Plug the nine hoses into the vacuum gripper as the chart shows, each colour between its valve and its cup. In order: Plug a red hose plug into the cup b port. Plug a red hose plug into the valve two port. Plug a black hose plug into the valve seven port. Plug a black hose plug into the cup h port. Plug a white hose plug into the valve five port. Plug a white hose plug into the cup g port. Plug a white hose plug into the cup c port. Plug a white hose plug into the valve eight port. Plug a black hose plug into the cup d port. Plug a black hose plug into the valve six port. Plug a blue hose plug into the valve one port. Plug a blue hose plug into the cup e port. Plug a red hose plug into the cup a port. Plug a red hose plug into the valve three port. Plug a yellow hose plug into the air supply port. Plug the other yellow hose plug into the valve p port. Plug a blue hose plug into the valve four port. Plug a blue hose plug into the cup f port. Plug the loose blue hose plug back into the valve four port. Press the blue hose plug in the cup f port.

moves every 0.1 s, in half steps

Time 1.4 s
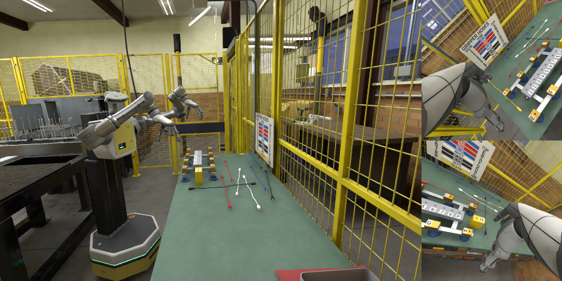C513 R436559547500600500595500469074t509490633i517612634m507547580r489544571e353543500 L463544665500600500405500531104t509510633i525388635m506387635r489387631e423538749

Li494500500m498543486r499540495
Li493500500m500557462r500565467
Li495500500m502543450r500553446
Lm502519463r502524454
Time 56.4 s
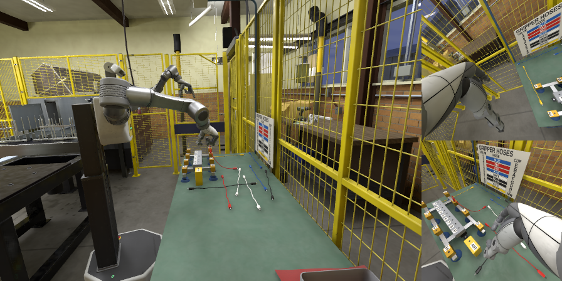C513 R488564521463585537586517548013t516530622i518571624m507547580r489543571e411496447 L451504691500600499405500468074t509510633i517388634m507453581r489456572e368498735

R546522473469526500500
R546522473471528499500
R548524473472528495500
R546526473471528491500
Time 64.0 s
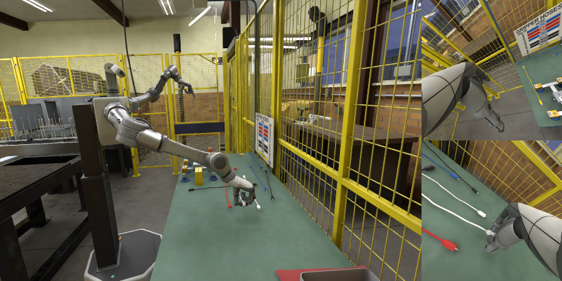C513 R529616451499600501600501505000t518540622i519564623m507548568r489547560e421531450 L451504691500600500405500468074t509510633i517388634m507453581r489456572e368498735

R496544491t502520491
R496522499t501519491
Rt502519492
Rt501519492
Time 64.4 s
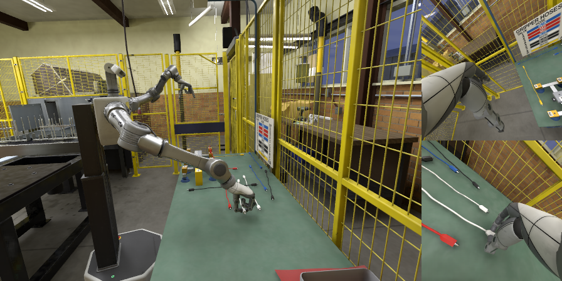C513 R528620450499600500600501505000t518540622i520564623m507548568r489547560e422535451 L451504691500600499405500468074t509510633i517388634m507453581r489456572e368498735

Rt501519492
Rt501520491
Rt502520491
R499496504t502520492
Rt502519492
Rt502520492
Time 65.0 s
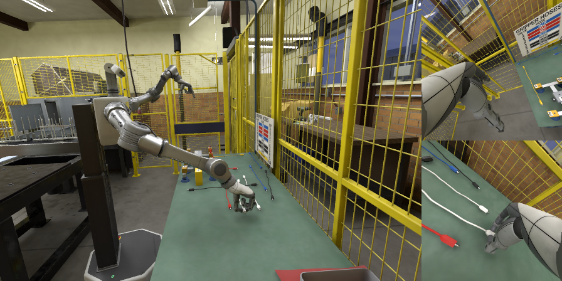C513 R529620451500600500600500505000t518540622i520564623m507548568r489547560e422535451 L451504691500600500405500468074t509510633i517388634m507453581r489456572e369498734

Rt502520491
Rt502520491
Rt502520491
R498504501t502520491
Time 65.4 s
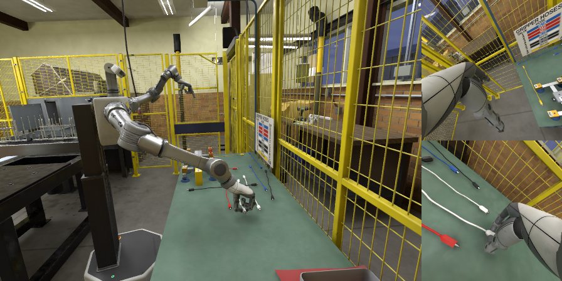C513 R529620451500600500600500505000t518540622i520564623m507548568r489547560e422535451 L451504691500600499405500468074t509510633i517388634m507453581r489456572e368498735

R498512501t502520491
R496516501t502520491
R496514501t502520491
R496508501t502520491
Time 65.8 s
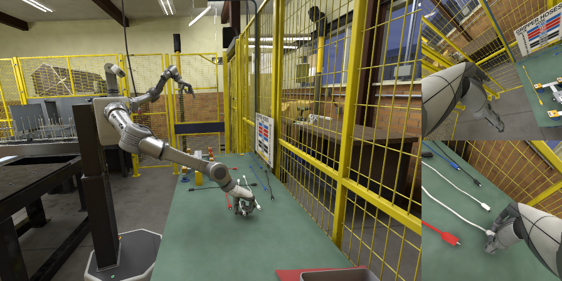C513 R528624451500600500600500505000t518540622i520564623m507548568r489547560e423537452 L451504691500600499405500468074t509510633i517388634m507453581r489456572e369498734

R498504501t502520492
Rt502520492
Rt502520491
Rt502520491
Rt502520491
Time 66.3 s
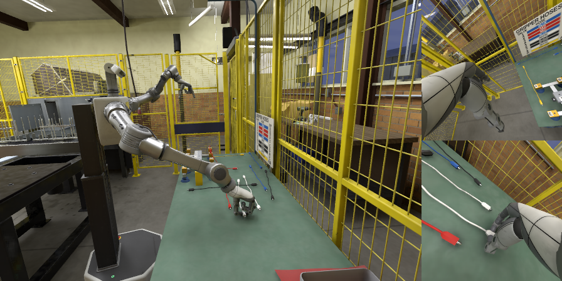C513 R529625451500600500600500505000t518540622i520564623m507548568r489547560e423538452 L451504691500600499405500468074t509510633i517388634m507453581r489456572e368498735

Rt501516493i502484491
Rt501506498i501493497
Rt500499500i501500500
Ri501501500
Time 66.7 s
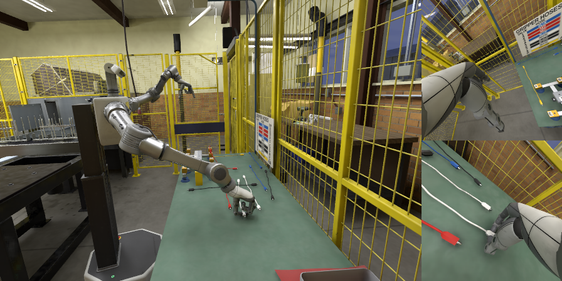C513 R529625451500600500600500505002t518539622i519564623m507548568r489547560e423538452 L451504691500600499405500468074t509510633i517388634m507453581r489456572e368498735

hold
Rt500500499i500501500
Rt500498500i500502500
Rt499492500i499506500m500499503r500499503
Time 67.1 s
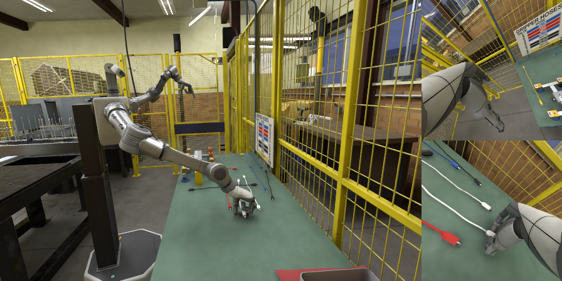C513 R529625451500600500600500505004t518537622i519567623m507548568r489547560e423538452 L451504691500600499405500468074t509510633i517388634m507453581r489456572e368498735

Rm500499507r500499505
Rt499495500i499503500m500498508r500499506
Ri499500500m500500507r500499506
Rm500500505r500498505
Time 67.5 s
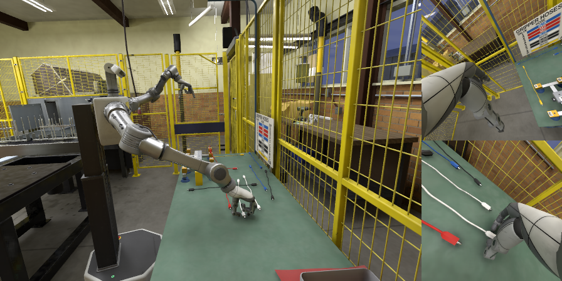C513 R529625451500600500600500505012t516530622i518572623m507546576r489545567e423538452 L451504691500600499405500468074t509510633i517388634m507453581r489456572e369498734

R496492501r500498504
R496478501m500500502
R498458501
R498436500
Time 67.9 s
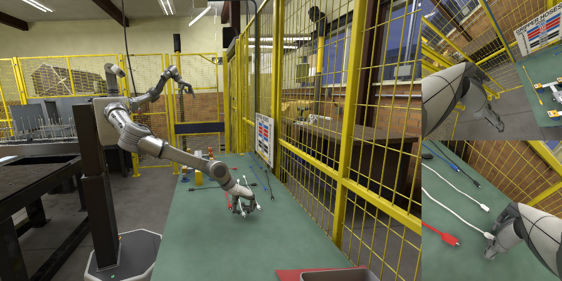C513 R528621451500600500600500505013t516530622i518571623m507547580r489543571e422535451 L451504691500600500405500468074t509510633i517388634m507453581r489456572e368498735

R498420501t500498500i500502500
R496408499t499495500i499505500
R496402501t499492500i499508500
R498396501t498490501i499510501
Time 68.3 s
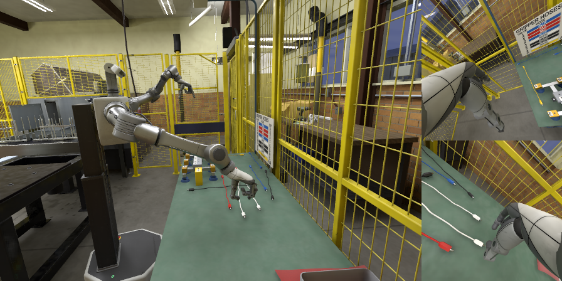C513 R528603450500600500600500505020t516526622i517577623m507547580r489543571e419523448 L451504691500600500405500468074t509510633i517388634m507453581r489456572e368498735

R498394501t498489504i499510504
R498394501t497488507i499510507
R496394501500500500500t497486509i500509509e494438500
R496394501t498493507i500504506
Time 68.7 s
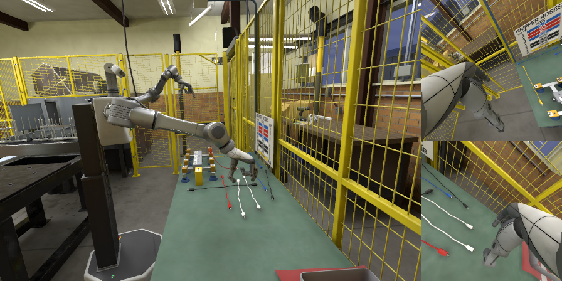C513 R528582450500600500600500505043t512510630i516591632m507547580r489543571e417510447 L451504691500600500405500468074t509510633i517388634m507453581r489456572e368498735

R498394501t500500501i500499499
R497404503t502511494i500492492
R498412501t503515489i500491490
R498442501i501490494
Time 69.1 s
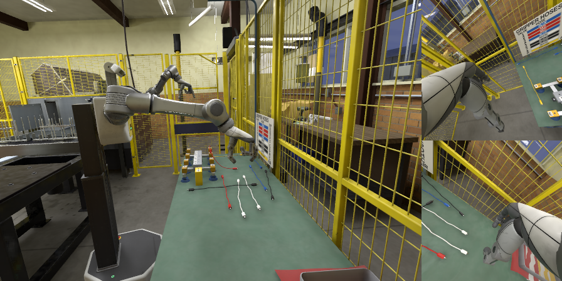C513 R528562451500600500600500505031t514518627i516584626m507547580r489543571e415500447 L451504691500600499405500468074t509510633i517388634m507453581r489456572e368498735

Rt501507496i501491498
Rt501503499i501494500
Rt501503500i501495500
Rt501503500i501495500
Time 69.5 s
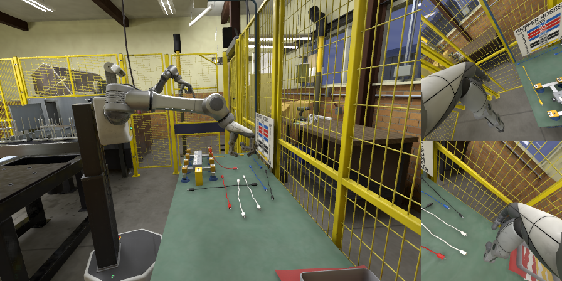C513 R528559451500600500600500505020t515525622i517575624m507547580r489543571e415500448 L451504691500600500405500468074t509510633i517388634m507453581r489456572e368498735

Rt500504500
Rt501504500i500498500
Rt500502499i500497499 B500500499
Rt500501500i499500500 B507505491
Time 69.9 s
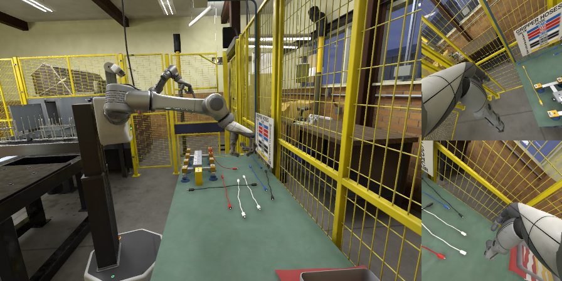C513 R528559451500600500600500505013t516529622i518571624m507547580r489543571e415500448 L451504691500600499405500468074t509510633i517388634m507453581r489456572e368498735

Rt500501500 B519514477
Ri500501500 B531522463
Rt500501500 B536526456
B534524459
